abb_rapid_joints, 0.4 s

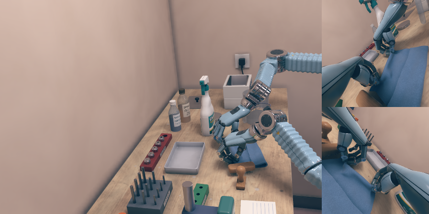R joints 95 42 -80 105 50 -61 70, 576 85 25, -7 -3 -100, 89 45 -7, 0, tips 17 84 123, 25 101 126, 6 101 126, -11 99 122, -28 102 107. L joints 31 57 -5 125 52 -81 25, 535 216 26, -7 2 -100, -96 29 7, 0, tips 17 -85 124, 25 -99 126, 7 -101 126, -11 -98 123, -28 -101 106. Torso joints 309. Camera 382 1293 714, 34 -86 -38, -94 -31 -13
T_ROB_R: MoveAbsJ [95.0,41.9,-80.3,105.5,49.9,-60.8,70.2], vmax, fine, tool0;
T_ROB_R: g_MoveTo 0.0;
T_ROB_R: Set_thumb [16.8,84.3,123.2];
T_ROB_R: Set_index [24.5,100.8,126.3];
T_ROB_R: Set_middle [6.4,100.7,126.5];
T_ROB_R: Set_ring [-11.1,98.8,122.5];
T_ROB_R: Set_little [-28.0,102.0,106.6];
T_ROB_L: MoveAbsJ [30.6,56.6,-5.1,124.6,52.1,-81.2,25.4], vmax, fine, tool0;
T_ROB_L: g_MoveTo 0.0;
T_ROB_L: Set_thumb [16.8,-84.6,123.5];
T_ROB_L: Set_index [24.8,-99.5,126.3];
T_ROB_L: Set_middle [6.6,-100.7,126.4];
T_ROB_L: Set_ring [-11.1,-98.4,122.5];
T_ROB_L: Set_little [-27.9,-101.2,106.1];
Set_torso [309.4];

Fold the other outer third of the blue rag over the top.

T_ROB_R: MoveAbsJ [97.8,43.4,-79.9,107.4,52.9,-62.0,70.3], vmax, fine, tool0;
T_ROB_R: Set_thumb [17.8,94.4,119.1];
T_ROB_R: Set_index [23.5,92.5,124.3];
T_ROB_R: Set_middle [6.3,97.1,125.8];
T_ROB_R: Set_ring [-11.1,98.0,122.5];
T_ROB_R: Set_little [-27.1,101.1,106.6];
T_ROB_L: MoveAbsJ [32.6,58.0,-3.7,126.3,54.8,-84.2,27.0], vmax, fine, tool0;
T_ROB_L: Set_thumb [17.9,-94.7,119.2];
T_ROB_L: Set_index [22.8,-90.5,124.3];
T_ROB_L: Set_middle [6.5,-97.1,125.4];
T_ROB_L: Set_ring [-11.1,-97.7,122.5];
T_ROB_L: Set_little [-27.9,-99.9,106.0];
